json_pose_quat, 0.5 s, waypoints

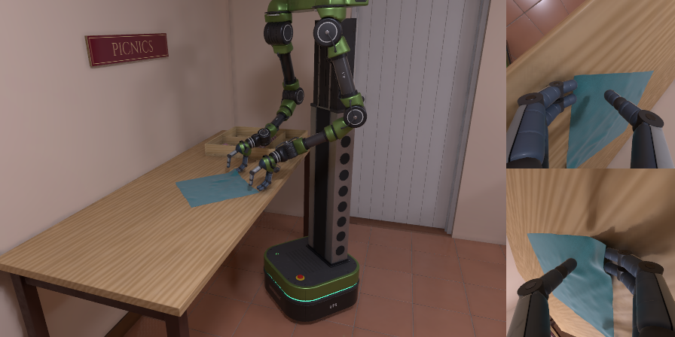R 398 -158 38, 58 0 -81, -81 5 -58, 40, tips 0 -29 145, 12 28 147, -12 28 147. L 396 124 37, 58 0 -81, 81 6 58, 39, tips 0 29 145, 12 -28 147, -12 -28 146. Base. Camera 1088 1643 726, -38 -86 -34, -91 42 -3
{"right": {"position": [0.398, -0.158, 0.038], "rotation": [0.220, -0.657, 0.690, -0.210], "gripper": 0.040, "thumb": [0.000, -0.029, 0.145], "index": [0.012, 0.028, 0.147], "middle": [-0.012, 0.028, 0.147]}, "left": {"position": [0.396, 0.124, 0.037], "rotation": [0.221, 0.654, 0.693, 0.209], "gripper": 0.039, "thumb": [0.000, 0.029, 0.145], "index": [0.012, -0.028, 0.147], "middle": [-0.012, -0.028, 0.146]}, "base": [0.000, 0.000, 0.000]}

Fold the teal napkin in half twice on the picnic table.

{"right": {"position": [0.373, -0.164, 0.059], "rotation": [0.188, -0.666, 0.699, -0.182], "thumb": [0.000, -0.029, 0.146]}, "left": {"position": [0.371, 0.130, 0.059], "rotation": [0.191, 0.662, 0.702, 0.180], "gripper": 0.040, "thumb": [0.000, 0.029, 0.146], "index": [0.012, -0.028, 0.146]}}
